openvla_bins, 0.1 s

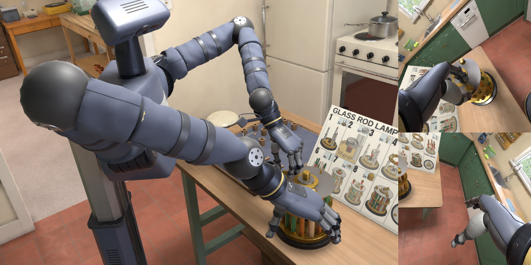R 201 196 734, 11 86 49, 99 -8 -8, 96, tips 15 -12 123, 21 106 124, 4 106 125, -13 107 122, -28 104 102. L 260 111 1120, 11 86 49, -62 -33 71, 29, tips 14 -25 124, 24 -69 125, 7 -69 126, -10 -40 66, -21 -39 60. Base. Camera 892, -11 -86 -49

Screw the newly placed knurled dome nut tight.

128 128 128 128 128 128 255 128 128 128 128 128 128 128 128 128 128 128 128 128 128 128 128 128 128 127 120 123 78 128 128 128 128 128 128 128 128 128 128 128 128 128 128 128 128 128 128
